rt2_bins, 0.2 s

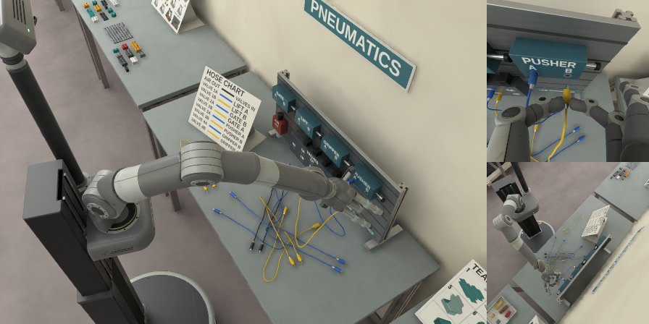R 853 -77 275, 69 12 -71, 27 -96 9, 5, tips 0 -17 159, 30 100 174, 0 12 161, -30 100 174. Base. Camera 299 -835 1515, 14 63 -76, 97 -24 -2

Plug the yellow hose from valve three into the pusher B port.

0 129 128 128 128 128 128 255 128 126 130 128 124 130 128 131 131 128 125 129 128 128 128
